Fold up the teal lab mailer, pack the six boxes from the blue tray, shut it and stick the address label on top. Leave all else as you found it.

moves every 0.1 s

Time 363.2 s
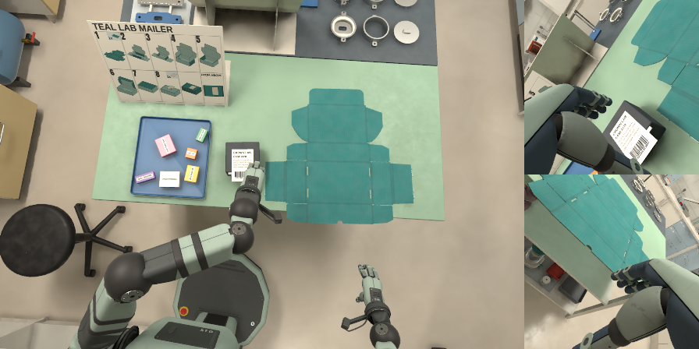C580 R579747209500600499517501599081t513490603i518589604m503589605r489590602e544641182 L497723284499600500483500401081t513510603i518411604m503411605r489410602e436657227

R499499499 L499499499
Le501505504
Le499509509
Le497513512
Le498515512
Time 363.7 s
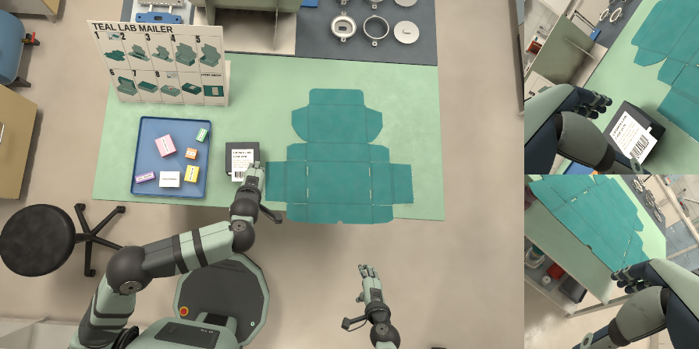C580 R579747209500600499517501599081t513490603i518589604m503589605r489590602e545641182 L497723284499600500483500401081t513510603i518411604m503411605r489410602e435659230

Le499515511
L498499499
hold
hold
hold
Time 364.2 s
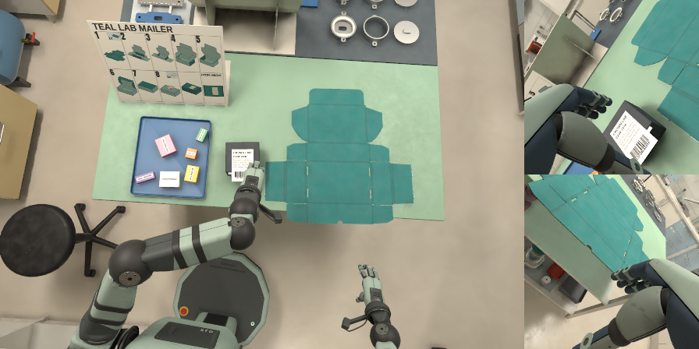C580 R579747209500600499517501599081t513490603i518589604m503589605r489590602e545641182 L497723284499600500483500401081t513510603i518411604m503411605r489410602e434663233

B500496500
B501491501
B501484502
B501478503
B501471504
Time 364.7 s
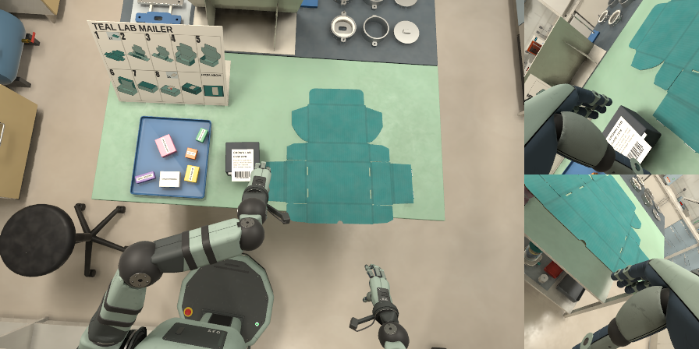C580 R586747209500600499516501599081t513490603i518589604m503589605r489590602e550641181 L503723284499600500484500401081t513510603i518411604m503411605r489410602e440663232

B502466504
B503461505
B503456506
B503451506
B503448506
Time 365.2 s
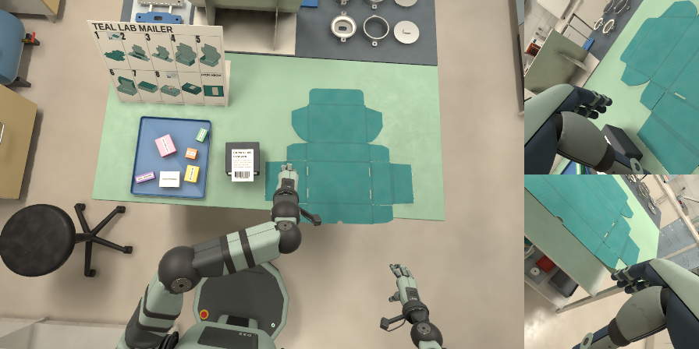C580 R607747209500600499514501599081t513490603i518589604m503589605r489590602e571641181 L523723282499600500486500401081t513510603i518411604m503411605r489410602e460663230

B503444507
B503441508
L498499499 B504439508
B504438508
B504437508
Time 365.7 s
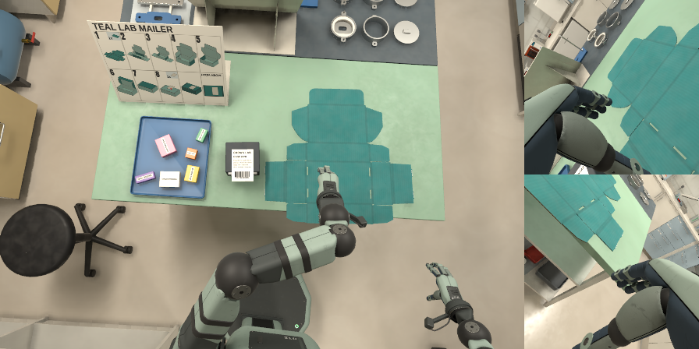C580 R634747210500600499512501599081t513490603i518589604m503589605r489590602e601641181 L548723281499600500488500401081t513510603i518411604m503411605r489410602e488663227

B504437508
B504438508
B503439507
B503441507
B503444507
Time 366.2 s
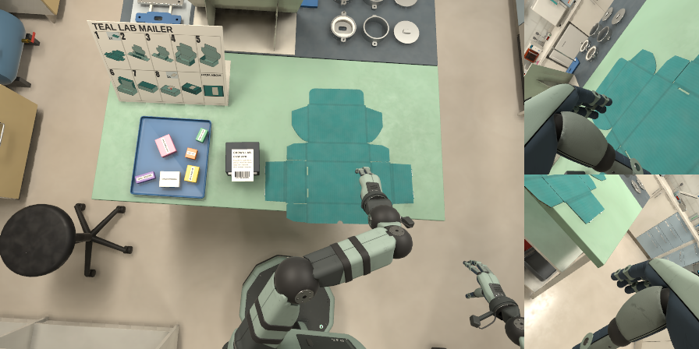C580 R667747212500600499509501600081t513490603i518589604m503589605r489590602e632641182 L579723280499600500491500400081t513510603i518411604m503411605r489410602e518663225

B504447507
B503450506
B503454506
B502460505
B502465505
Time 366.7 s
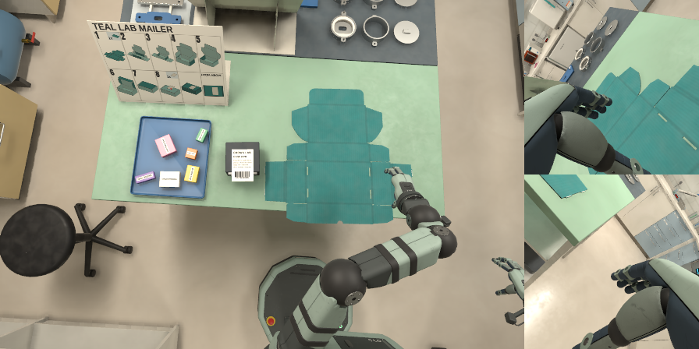C580 R688747214500600499507501600081t513490603i518589604m503589605r489590602e656641183 L599723281499600500493500400081t513510603i518411604m503411605r489410602e541663224

B502471504
B502477503
B501483502
B500489501
hold
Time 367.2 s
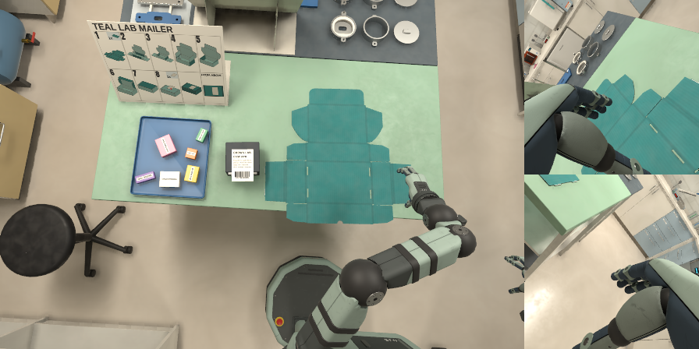C580 R699747215500600499506501600081t513490603i518589604m503589605r489590602e666641184 L609723281499600500494499400081t513510603i518411604m503411605r489410602e551662223

hold
hold
hold
hold
hold
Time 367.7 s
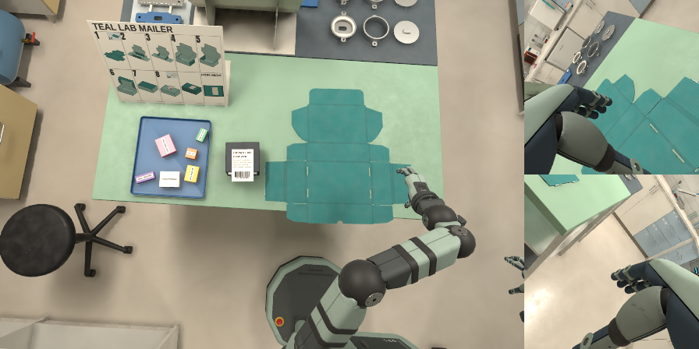C580 R698747215500600499506501600081t513490603i518589604m503589605r489590602e667641184 L608723281499600500494500400081t513510603i518411604m503411605r489410602e552663223

hold
hold
hold
hold
hold
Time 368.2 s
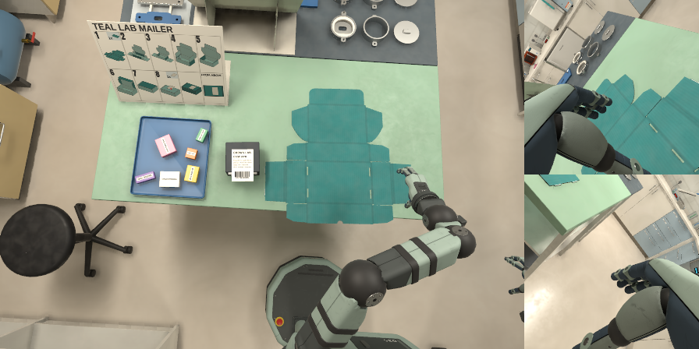C580 R698747215500600499506501600081t513490603i518589604m503589605r489590602e667641184 L608723281499600500494500400081t513510603i518411604m503411605r489410602e552663223

R499502499 L499502499
R499508499e501510501 L499508499e502510500
R499517499e501519501 L499517499e502519500
R499523499e501524501 L498523498e502525500
R499524499e502525501 L498524499e501525501
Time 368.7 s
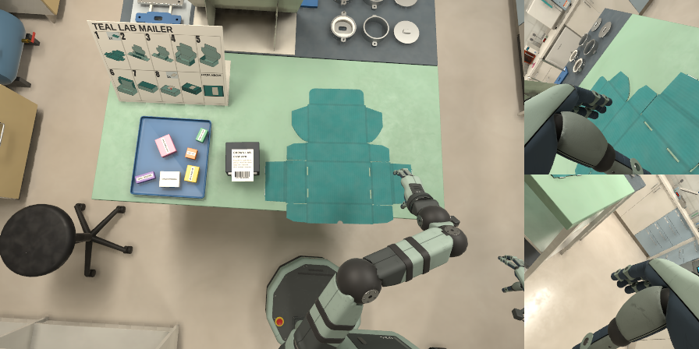C580 R698755215500600499506501600081t513490603i518589604m503589605r489590602e668648184 L608730281499600500494500400081t513510603i518411604m503411605r489410602e552669223

R499521499e501523501 L499522499e502523500
R499514499e498518500 L499515498e503519499
hold
hold
L498499499
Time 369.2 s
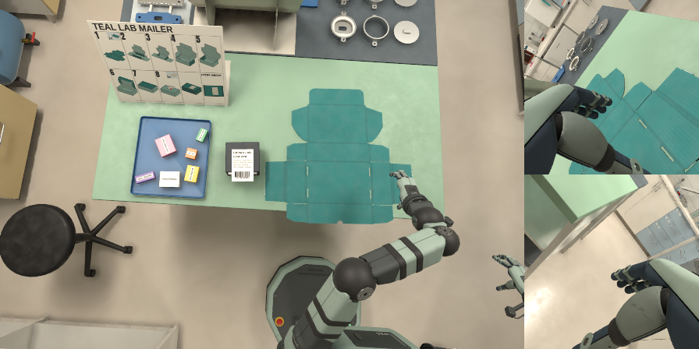C580 R698760215500600499506501600081t513490603i518589604m503589605r489590602e667654184 L609735281499600500494500400081t513510603i518411604m503411605r489410602e552676223

hold
R499501499
R497500502 L496500500
R490496511499499499500e486502520 L484499502e489494500
R481495524498498498500e473502532 L469502506e475491503
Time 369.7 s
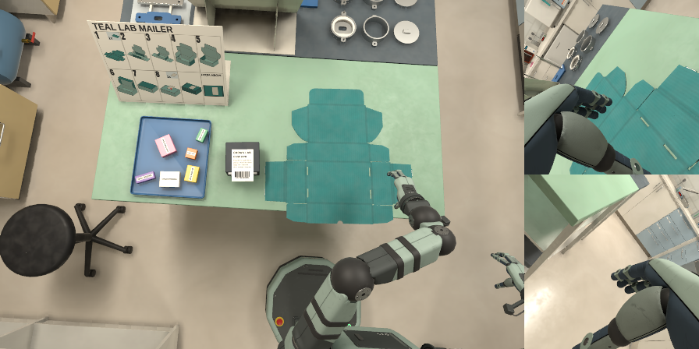C580 R696759218501600498505502600081t513490603i518589604m503589605r489590602e665654187 L605736281499600500494500400081t513510603i518411604m503411605r489410602e549675223

R470501539496498497500e465504539 L452511511498501501500e462496510
R462508548495497496500e460507540 L443521513497502502500
R460512552495497496500e455510539 L440526514496503503500
R460511552495497496500e455511532 L441526514496503503500
R460508551495497496500e453512526 L441524514497503504500
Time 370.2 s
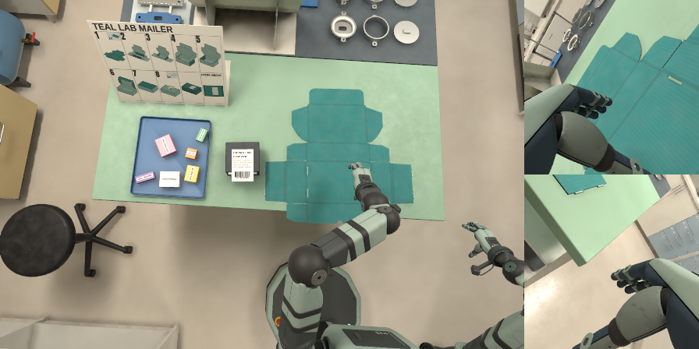C580 R680764241507599490501510600081t513490603i518589604m503589605r489590602e643658206 L579746288495600494491494401081t513510603i518411604m503411605r489410602e527676229

R459506551495497496500 L440522514497502504500
R458504551496497496500 L439521515496501503500
R458502551497497497500 L439519516496501503500
R458501551497496497500e475515511 L438517517496501503500
R458500551497496498500e488512509 L438515517495501503500
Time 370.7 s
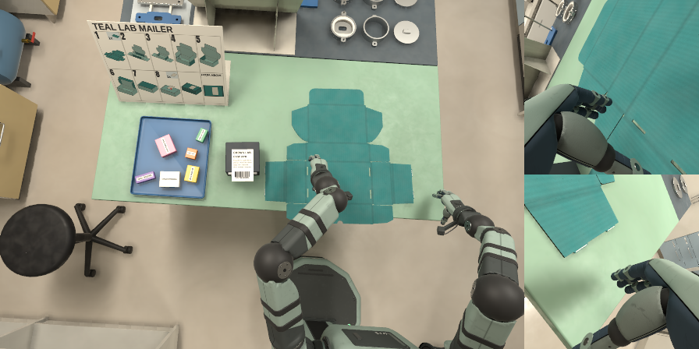C580 R656766272514597482495519598081t513490603i518589604m503589605r489590602e623665215 L544758298488598487488485402081t513510603i518411604m503411605r489410602e508681230

R458497551498497498500e492514511 L438514518495501504500
R459495551499497499500e491519514 L442513518496501504500
R458495550499497499500 L453516514
R459497547 L467516510499500501500
R466503538501499500500 L484510504
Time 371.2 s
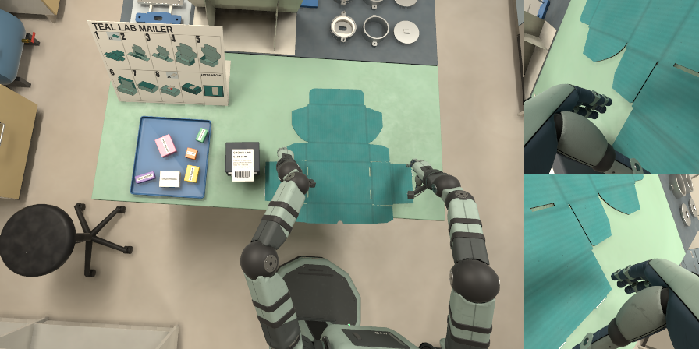C580 R635765298517597480491522597081t513490603i518589604m503589605r489590602e619675222 L519766306484597481488479403081t513510603i518411604m503411605r489410602e500688231

R476507527 L496503500500500501500
R489505513
R498501503
hold
hold
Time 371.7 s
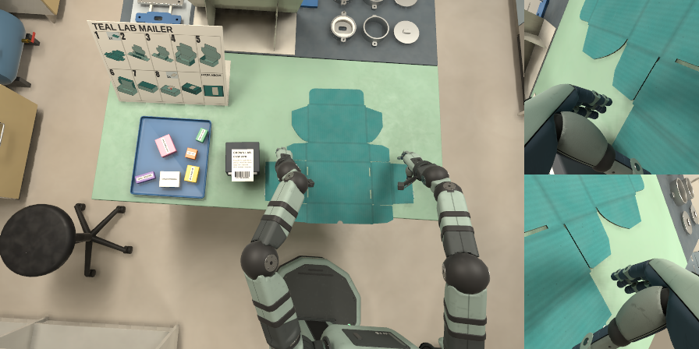C580 R631767303516597481491521597081t513490603i518589604m503589605r489590602e618681225 L519767306483597482488479403081t513510603i518411604m503411605r489410602e500688231

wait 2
L501499498
R501499498
L501498498
R501499498
hold
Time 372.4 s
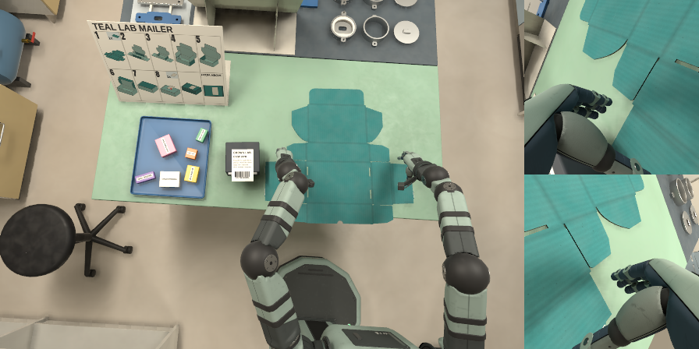C580 R631767303516597481491521597081t513490603i518589604m503589605r489590602e618681225 L519766306483597481488479403081t513510603i518411604m503411605r489410602e500688231

hold
R500504499 L499504498
R499511501 L497511498
R498516502 L495517498
R498517502 L495518499
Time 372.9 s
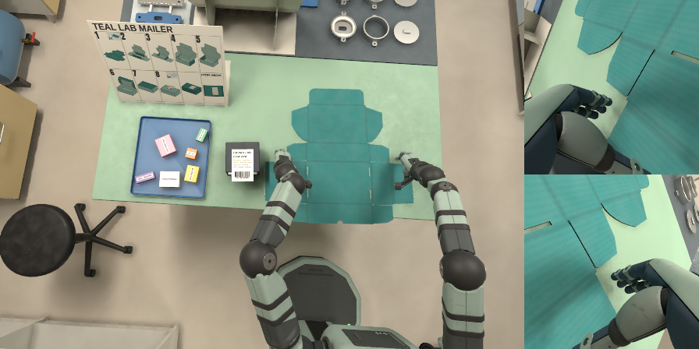C580 R630772304516597481491521597081t513490603i518589604m503589605r489590602e618684226 L518772305483597481488479403081t513510603i518411604m503411605r489410602e499690232

R496513496 L500513494
R492506488 L507506487
R494500483e497491495 L511499484e495500498
R500500481e504489495 L509498483
R507500480500501500500e509487495 L509499483500501500500
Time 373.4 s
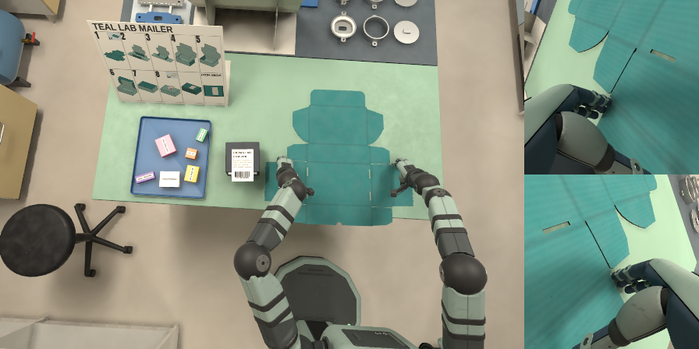C580 R628774298516597482491520598081t513490603i518590604m503590605r489590602e617681225 L521774299483597482488480403081t513510603i518411604m503410605r489410602e496691231

R511500476 L511500481
R512500472499502500500 L512499478500501500500
R512500471e509485493 L512499476499502500500
R512500471e512485493 L511500477
R512500472500501500500 L511500478500501500500
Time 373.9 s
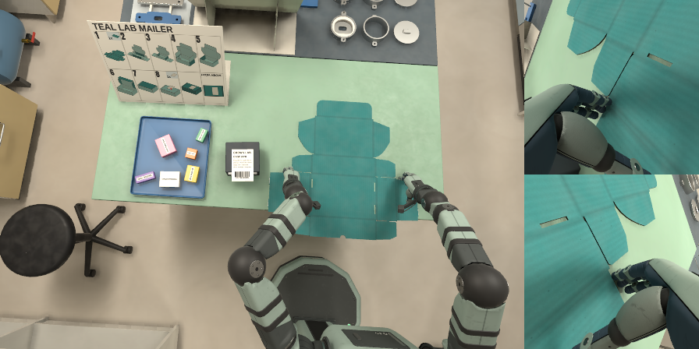C580 R633774286516597481493520598081t513490603i518590604m503590605r489590602e620672220 L526774290483597482485479403081t513510603i518411604m503409605r489410602e493688228

R511500476500502500500m500499500 L511500480500501500500
R508500481 L508500484
R505500488 L505499490499501500500m500502500
hold
hold
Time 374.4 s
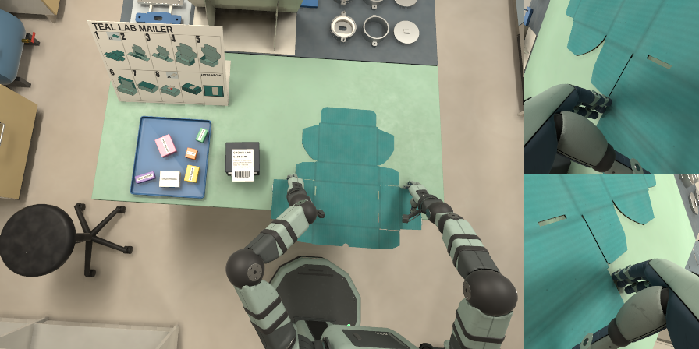C580 R637774278516597481495520598081t513490603i518590604m503590605r489590602e621668217 L529774283483597482484479404081t513510603i517411604m503410605r489410602e492686227

R501498500 L500499500
R503492502 L499492502m501501501
R505484506499501503500 L500486503
R507474513494503518500 L516487492m500499500
R509468518489505534500 L535493478
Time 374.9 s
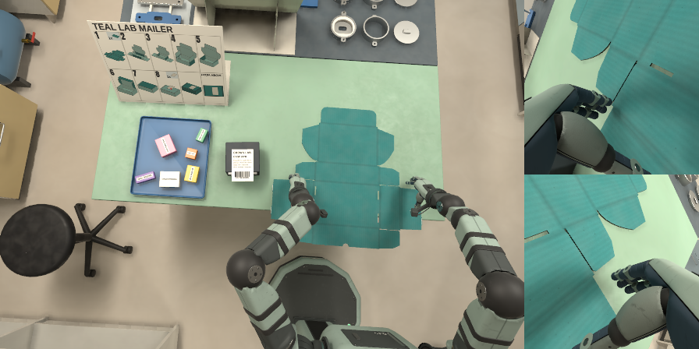C580 R637768281506597477494523597081t513490603i518589604m503589605r489590602e628666216 L531770283483597482484479404081t513510603i518411604m504411606r489410602e493684226

R512470519487506542500 L547497470e524495508
R509476517487506544500 L550498469e528496509
R503482514487506543500 L546499470
R498486513487506542500 L542499471500501499500
R497491510488506538500 L533500477501506498500
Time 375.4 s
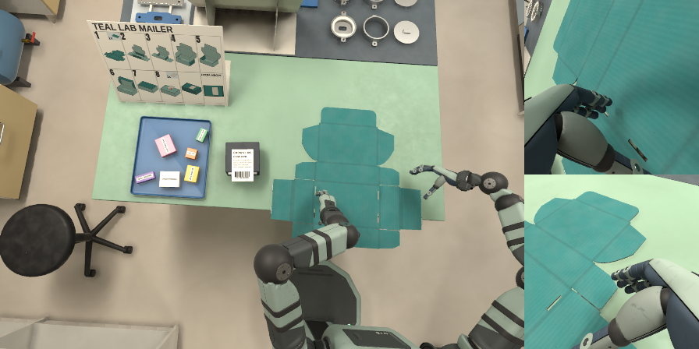C580 R638756290432561460480537591081t513490603i518589604m503589605r489590602e667688218 L557769267483597483483480404081t513510603i518411604m503410605r489410602e507681230

R498493508490505533500 L524501484502511496500
R497494506492505528500 L518502489503515494500
R497497503495503517500 L514504492504523492500
L512506495505532489500e463521498
L510507497506536488500e455528496
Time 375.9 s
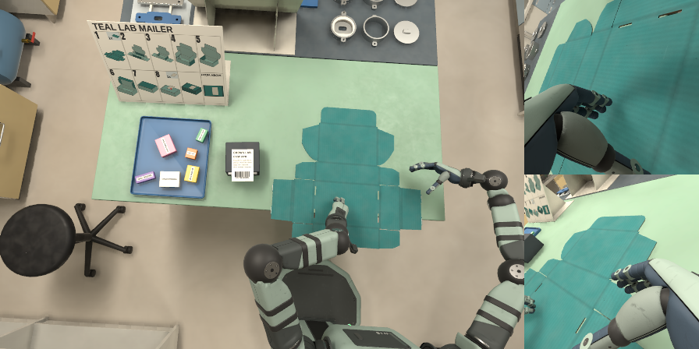C580 R637753292414533460473537589081t513490603i518589604m503589605r489590602e675712219 L566772263492599494443490418081t513510603i518411604m503410605r489410602e501684230

L509507498506533488500e462529495
R498499498 L506511499504521493500e480523499
L502513500502508497500
hold
L500503499501499499500
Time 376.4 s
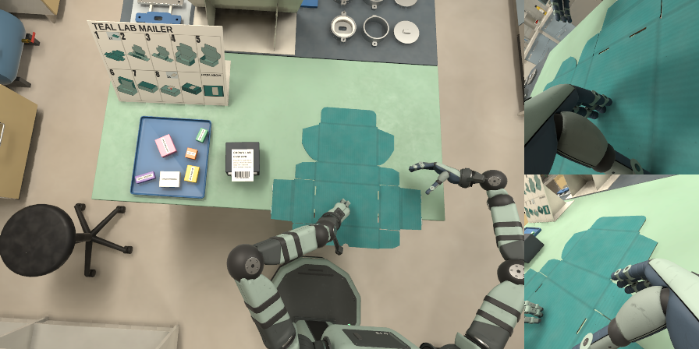C580 R637753292414533460472537589081t513490603i518589604m503589605r489590602e675712219 L569776263500600500424500435081t513510603i518411604m503410605r489410602e491693229

L499501497505499500500
L498501496511500500500
L499501496517500499500
L499502495521500499500
L499502495523500499500
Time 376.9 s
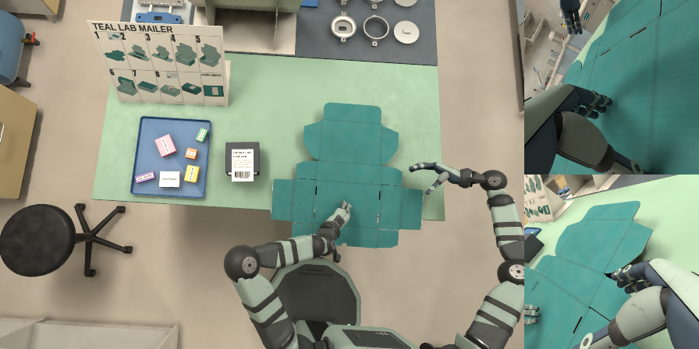C580 R637753292415533460472537589081t513490603i518589604m503589605r489590602e675712219 L569777262501597526424518437081t513511603i518411604m503410605r489410602e489696229

L499503495522500499500
L499503496520500498500
L499502497518500498500e485540496
L498501497516500499500t501498501e487544496
L498501498515499499500
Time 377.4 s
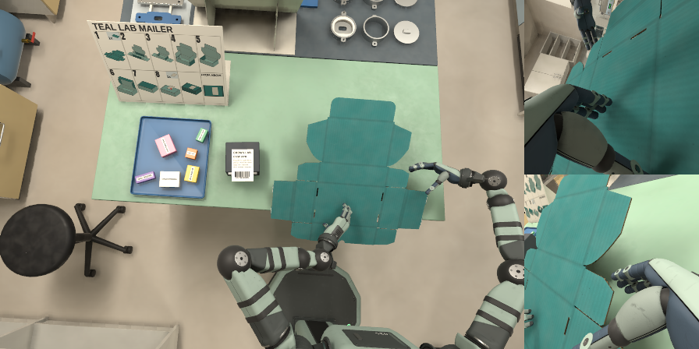C580 R637753292415533460473537589081t513490603i518589604m503589605r489590602e675712219 L569777261504584555425538446081t512511603i518411604m503410605r489410602e483712228

R497498499499501501500 L497502499513499499500
R490497501496502506500 L497502500508499500500
R481494504493503511500 L498501501
R472493506490505516500 L499500501502500500500
R466491508488506519500
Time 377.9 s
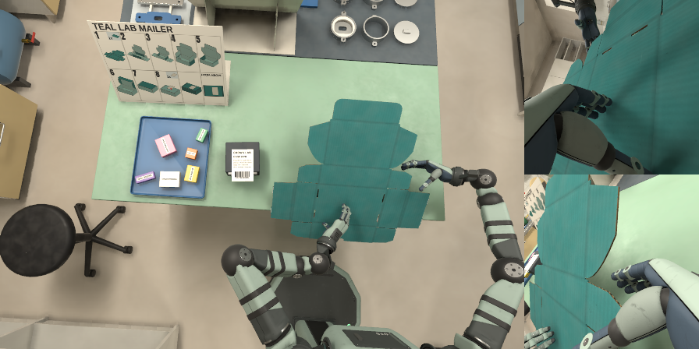C580 R628750295408512462470542586081t513490603i518589604m503589605r489590602e673716220 L569777261503578562425543449081t514511603i518411604m503410605r489410602e484722228

R463491508487507520500
R464490508487507520500
R470491507489506517500 Lt498499500
R477493505492504513500
R487496502495502508500
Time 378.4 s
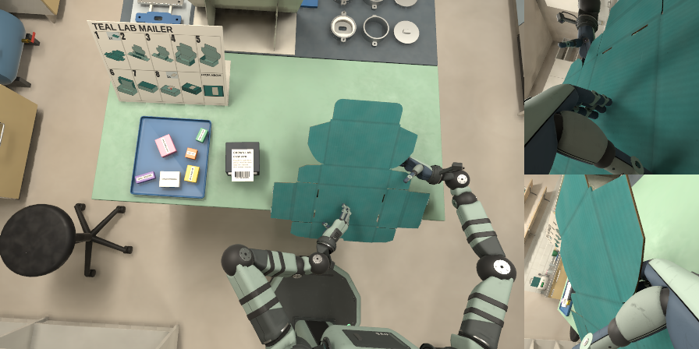C580 R613745300407478472465548580081t513490603i518589604m503589605r489590602e670725221 L569777261503578563425543450081t514511603i518411604m503410605r489410602e484723228

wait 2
Lt498498500
Lt498498500
hold
R498499498
R497499498 Lt498499500
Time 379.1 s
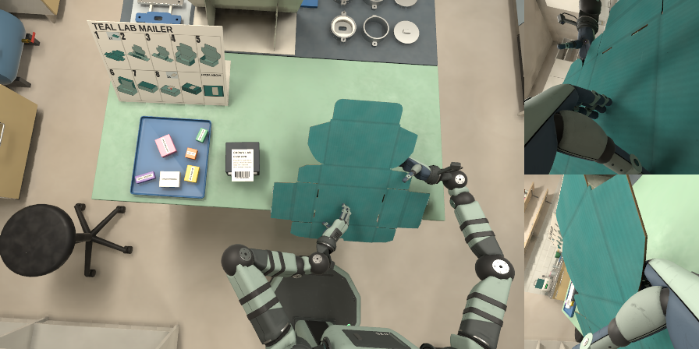C580 R612745300407477472464548580081t513490603i518589604m503589605r489590602e669726221 L569777261503578563425543450081t512510603i518411604m503410605r489410602e484723228

Lt498501499
Lt498503499
Lt499504498
Lt499504498
Lt500502499
L500500498t501499501
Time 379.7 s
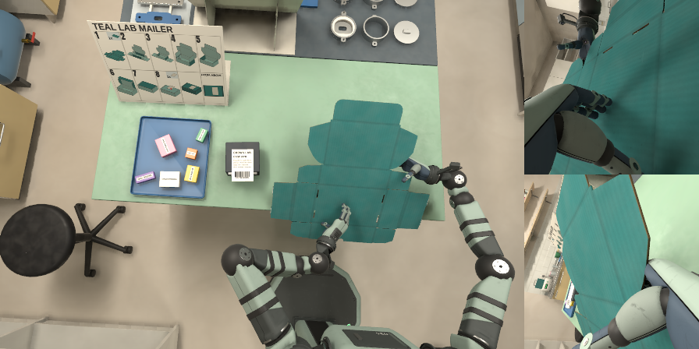C580 R612745300407477472464548580081t513490603i518589604m503589605r489590602e669726221 L568777262503578563425543450081t510514600i518411604m503410605r489410602e484723228

R500497497501500499500 L501500498498500500500t502497503
R499493494501501497500 L502499498494501500500e500472503
R499491492501501496500 L502498499489501500500t502497502e502452504
R500496493502501496500 L501498500486500500500t502498501e508445504
R500502496502501496500 L498499501484499501500t501499500e512450502
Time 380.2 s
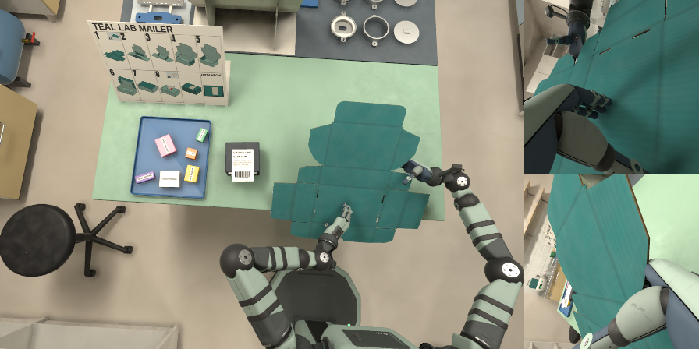C580 R612743298406481473467549581081t513490603i518590604m503589605r489590602e673721219 L569777261504584554425538446081t513511603i518411604m503410605r489410602e486707229

R500507498502500496500 L497500503482500501500
R499511496506498496500 L497501504479500502500m501501501
R499516494511496495500 L498502505476499502500t499501500
R499520491515494494500i500498501 L498502505474499503500
R500523490518492493500i500497501 L498504505475499503500
